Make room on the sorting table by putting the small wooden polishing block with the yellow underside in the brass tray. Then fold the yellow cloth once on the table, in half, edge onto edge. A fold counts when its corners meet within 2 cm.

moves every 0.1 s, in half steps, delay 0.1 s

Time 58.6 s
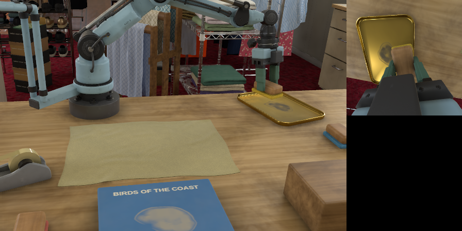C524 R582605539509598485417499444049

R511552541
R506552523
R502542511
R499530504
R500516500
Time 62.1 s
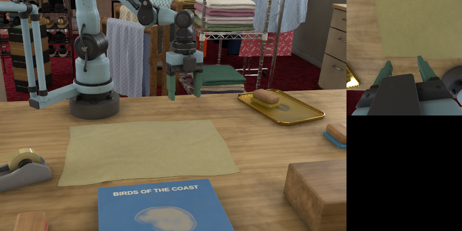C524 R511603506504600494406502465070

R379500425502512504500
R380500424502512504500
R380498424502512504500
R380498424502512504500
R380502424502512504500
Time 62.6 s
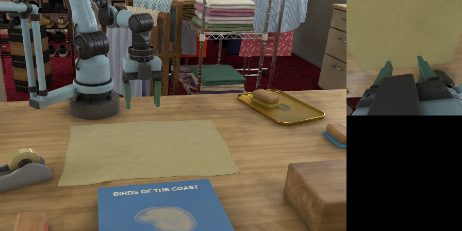C524 R481603488502600497403501474070

R380506424502512504500
R388514429502510504500
R398522436502508504500
R409532441
R421538449
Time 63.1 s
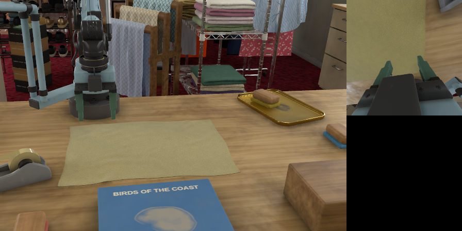C524 R454606471501600500401501483070

R437538457
R455530470
R475518480
hold
R495502497
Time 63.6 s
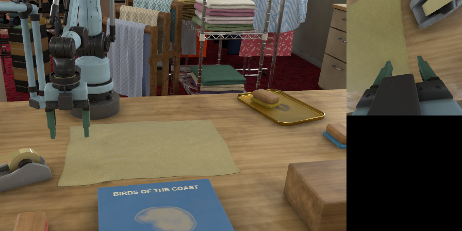C524 R440614463500600500401500484070

R498500499
hold
hold
R503514492500498500460
R505530486500496500460
R505534486500496500460
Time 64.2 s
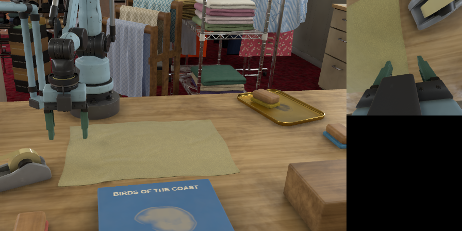C524 R440614462500600500401500484070

R501530491
R501526496
R501524498
R500518500
R500512500
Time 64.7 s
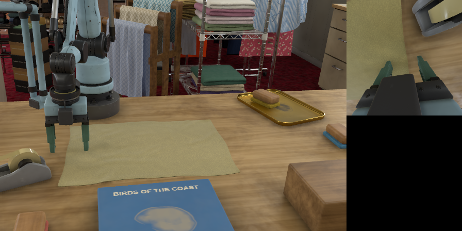C524 R440622460500600500402500482070

R500510500500500500462
R500508500
hold
hold
hold
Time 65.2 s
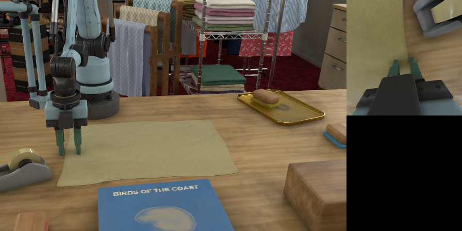C524 R440624460500600500402500482030

hold
hold
hold
hold
hold
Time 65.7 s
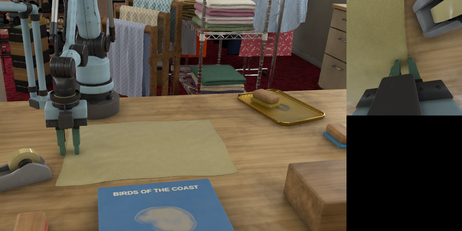C524 R440624460500600500402500482024

R500506500
hold
R500502500500500500500
hold
hold
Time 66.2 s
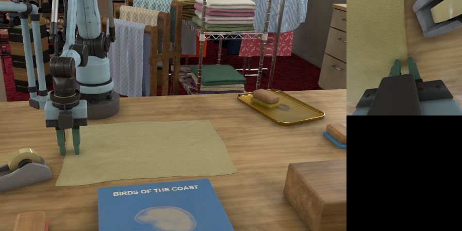C524 R440624460500600500402500482024

hold
hold
hold
R500502500
hold
hold
R500502500500500500497
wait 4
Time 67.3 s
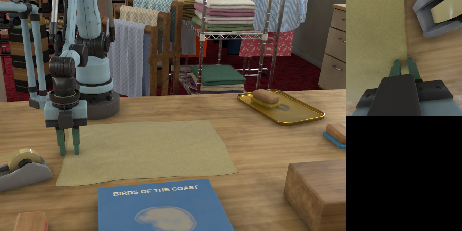C524 R440624460501600500402501482022

R500502500499500502497
hold
R500502500500500500497
hold
R498502499500500500497
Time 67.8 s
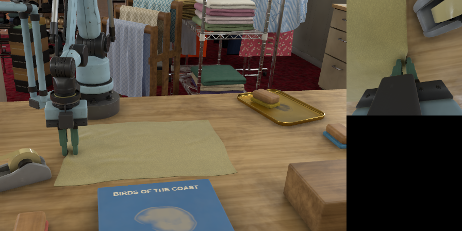C524 R440624460500600500402500482015

hold
R500502500500500500497
hold
R500502500500500500497
hold
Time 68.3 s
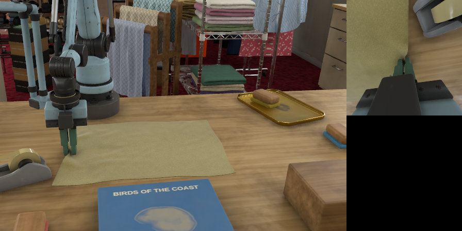C524 R440624460501600500402501482009

R500502500499500502497
hold
hold
R500504500500500500507
hold
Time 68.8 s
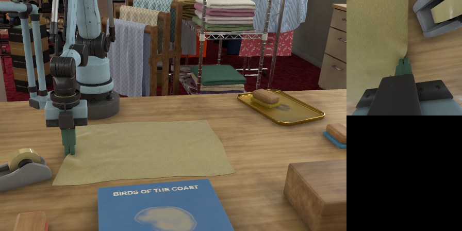C524 R440624460500600500402500482002

hold
hold
hold
hold
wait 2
R500502500
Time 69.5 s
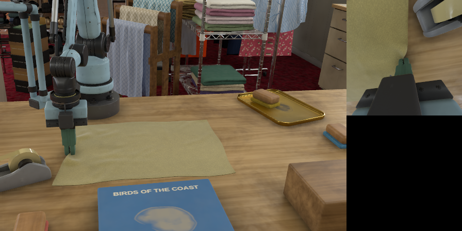C524 R440624460500600500402500482003

hold
hold
hold
R506486502500500500490
R517470504
R532464507
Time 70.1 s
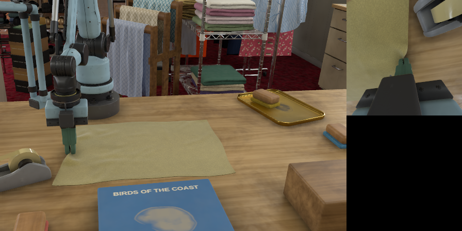C524 R441622460500600500402500482003

R545470509
R555480511
R564488512
R570496514
R573498513
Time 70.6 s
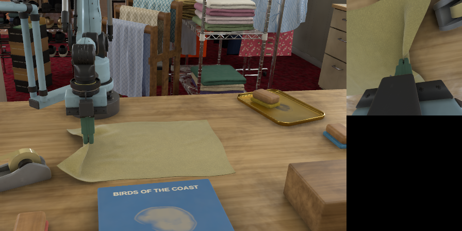C524 R452617462500600500402500482002

R575500514
R575500514
R575500514
R578500514
R582500514
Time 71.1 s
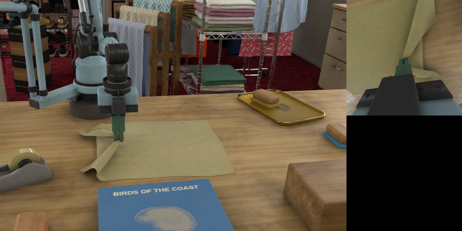C524 R472616466500600500402500482002

R588500516
R593500517
R594500518
R594500518
R594500518
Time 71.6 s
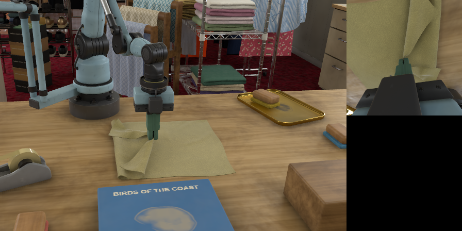C524 R494616470500600500402499482002

R594500518
R591500518
R588504516
R582508514
R573514513
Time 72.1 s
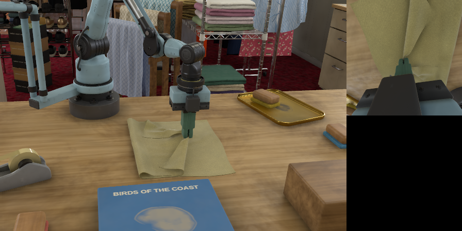C524 R515617474500600500402500482002

R561520513
R549522509
R539520507
R525514505
R512506501502500501500
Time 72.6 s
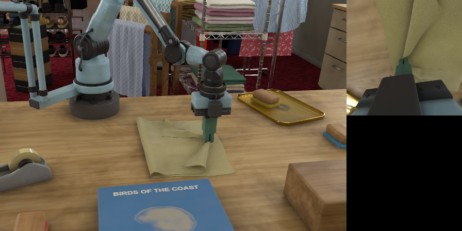C524 R529621477500600500402500482002

R503502499
hold
hold
R500500500498500499522
hold
R500500500500500500500
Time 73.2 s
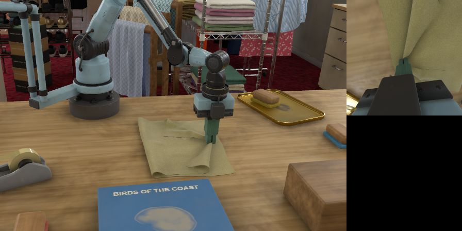C524 R531622477500600500402500482002

hold
hold
hold
hold
hold
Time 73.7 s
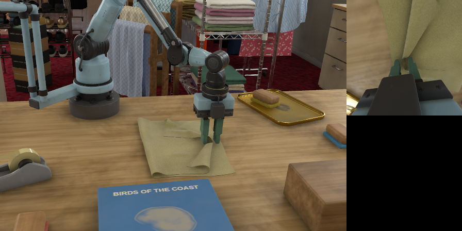C524 R531622477500600500402500482024

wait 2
R499474502
R498450503500498500500
R491446506500484500500
R485460512500466500500
R481476514500446500500
R480488515500432500500
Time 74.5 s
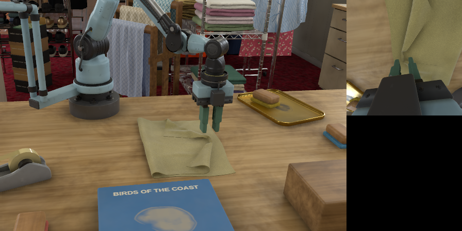C524 R530614478500600500403500475024

R477496516500426500500
R475500519500426500500
R474502521500426500500
R473504518500426500500
R474504516500428500500
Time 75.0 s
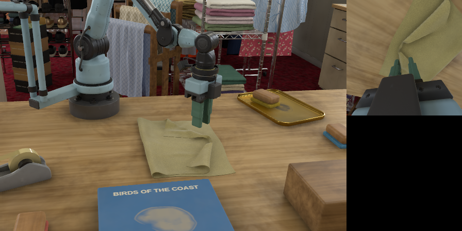C524 R523612482500600500438500422024

R477502516499436502500
R484500513499450502500
R489500509500468500500
R492500504500484500500
R496500502500494500500
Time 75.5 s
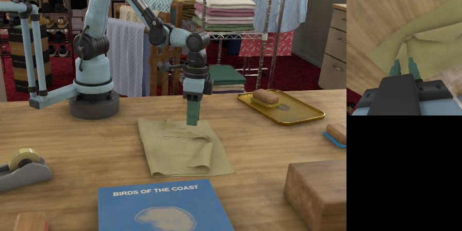C524 R519612486500600499481499402024

hold
hold
R501518498502504501500
R499536497502506501500
R498546496500510500500
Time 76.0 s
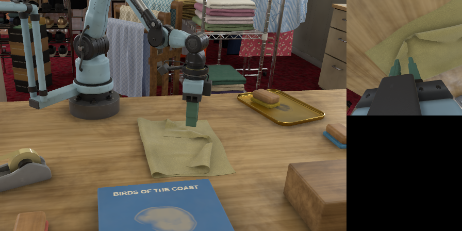C524 R518614486500600500483500402024

R497544498500510500500
R498532499
R500520500
R500512500
R500510500
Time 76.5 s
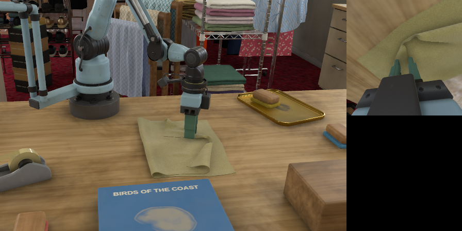C524 R518622486500600500478500403024

hold
hold
hold
R500500500500502500497
hold
hold
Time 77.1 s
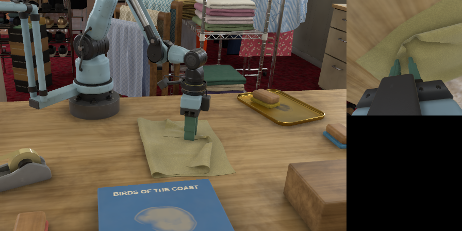C524 R518623485500600500477500403024

hold
R500500500500500500497
hold
R500500500500500500497
hold
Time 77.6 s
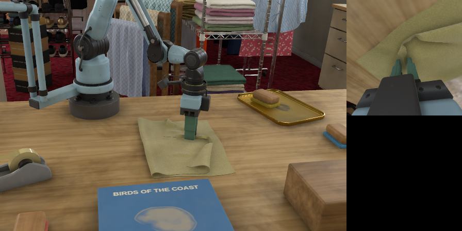C524 R518623485500600500477500403015

R500500500500500500497
hold
R500500500498500499497
hold
R500500500500500500497
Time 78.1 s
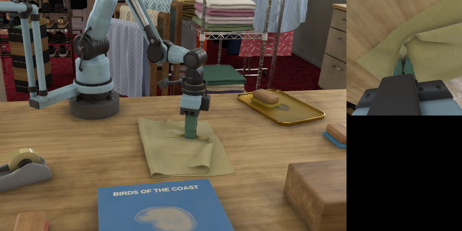C524 R518623485500600500477500403009

hold
R500500500500500500497
hold
hold
R500500500500500500507
hold
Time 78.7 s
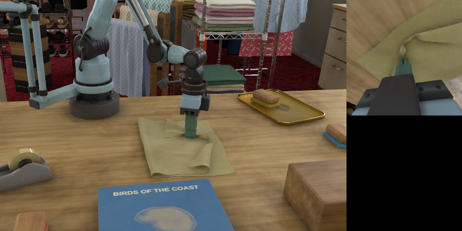C524 R518623486500600500477500403002

hold
hold
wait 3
R501488506500500500490
R504474512
R504468515
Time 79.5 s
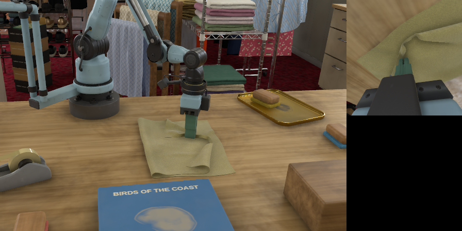C524 R518623486500600500477500403003

R503474514
R502484508
R501492503
hold
R500500500
